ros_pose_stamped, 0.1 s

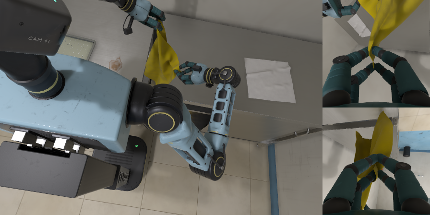R 355 -298 1138, 32 73 -60, -95 28 -16, 0, tips 18 -3 132, 19 7 134, -19 8 132, -19 -4 132. L 448 -178 1294, 27 -70 -67, 52 69 -51, 0, tips 20 -2 130, 19 -14 130, -19 -7 131, -19 3 131. Camera -83 -220 1822, 36 -3 -93, 16 -98 9
right_pose: {position: {x: 0.3552, y: -0.2982, z: 1.1379}, orientation: {x: -0.564, y: 0.695, z: 0.204, w: 0.395}}
right_gripper: {position: 0.0000}
right_thumb: {thumb_x: 0.0184, thumb_y: -0.0027, thumb_z: 0.1317}
right_index: {index_x: 0.0186, index_y: 0.0066, index_z: 0.1335}
right_middle: {middle_x: -0.0186, middle_y: 0.0078, middle_z: 0.1323}
right_ring: {ring_x: -0.0186, ring_y: -0.0041, ring_z: 0.1325}
left_pose: {position: {x: 0.4485, y: -0.1775, z: 1.2945}, orientation: {x: 0.203, y: 0.890, z: -0.339, w: 0.228}}
left_gripper: {position: 0.0000}
left_thumb: {thumb_x: 0.0199, thumb_y: -0.0018, thumb_z: 0.1297}
left_index: {index_x: 0.0186, index_y: -0.0137, index_z: 0.1304}
left_middle: {middle_x: -0.0186, middle_y: -0.0070, middle_z: 0.1313}
left_ring: {ring_x: -0.0186, ring_y: 0.0027, ring_z: 0.1312}

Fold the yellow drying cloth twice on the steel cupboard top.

right_pose: {position: {x: 0.3552, y: -0.3067, z: 1.1400}, orientation: {x: -0.567, y: 0.697, z: 0.195, w: 0.393}}
right_thumb: {thumb_x: 0.0185, thumb_y: 0.0200, thumb_z: 0.1177}
right_index: {index_x: 0.0186, index_y: -0.0283, index_z: 0.1095}
right_middle: {middle_x: -0.0186, middle_y: -0.0236, middle_z: 0.1107}
right_ring: {ring_x: -0.0186, ring_y: 0.0286, ring_z: 0.1096}
left_pose: {position: {x: 0.4497, y: -0.1760, z: 1.2910}, orientation: {x: 0.162, y: 0.891, z: -0.359, w: 0.225}}
left_gripper: {position: 0.0003}
left_thumb: {thumb_x: 0.0186, thumb_y: -0.0189, thumb_z: 0.1179}
left_index: {index_x: 0.0186, index_y: 0.0152, index_z: 0.1137}
left_middle: {middle_x: -0.0186, middle_y: 0.0227, middle_z: 0.1111}
left_ring: {ring_x: -0.0186, ring_y: -0.0261, ring_z: 0.1103}
